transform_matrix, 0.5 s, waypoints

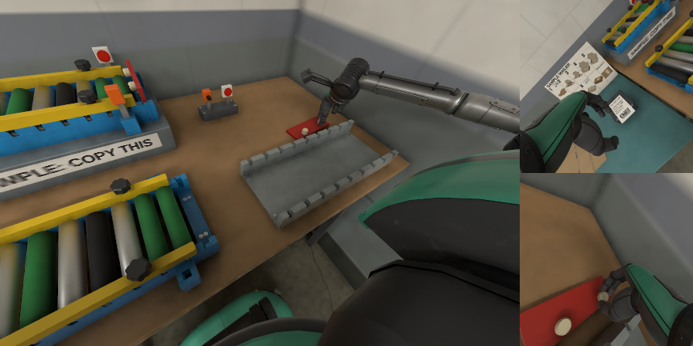R 486 -547 883, 3 -4 -100, 64 -77 4, 13, tips 14 33 124, 23 62 124, 6 61 124, -10 43 56, -22 42 51. L 274 559 1063, 1 0 -100, -98 19 -1, 46, tips 15 -16 124, 24 -78 126, 7 -77 125, -10 -40 66, -22 -39 59. Base. Head -32 42. Camera 145 -44 1245, 50 -39 -77, -52 -85 9
right matrix: 0.766 0.642 0.026 0.486 0.642 -0.766 -0.035 -0.547 -0.003 0.044 -0.999 0.883; gripper: 0.013; thumb: 0.014 0.033 0.124; index: 0.023 0.062 0.124; middle: 0.006 0.061 0.124; ring: -0.010 0.043 0.056; little: -0.022 0.042 0.051
left matrix: -0.194 -0.981 0.009 0.274 -0.981 0.194 -0.003 0.559 0.001 -0.009 -1.000 1.063; gripper: 0.046; thumb: 0.015 -0.016 0.124; index: 0.024 -0.078 0.126; middle: 0.007 -0.077 0.125; ring: -0.010 -0.040 0.066; little: -0.022 -0.039 0.059
base: 0.000 0.000 0.000
head: -0.559 0.733

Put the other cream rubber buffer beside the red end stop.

right matrix: 0.766 0.642 0.025 0.487 0.643 -0.765 -0.035 -0.547 -0.004 0.043 -0.999 0.882; gripper: 0.000; thumb: 0.014 0.046 0.120; index: 0.022 0.057 0.123; middle: 0.006 0.055 0.121; ring: -0.011 0.043 0.056
left thumb: 0.015 -0.017 0.124; little: -0.021 -0.039 0.059
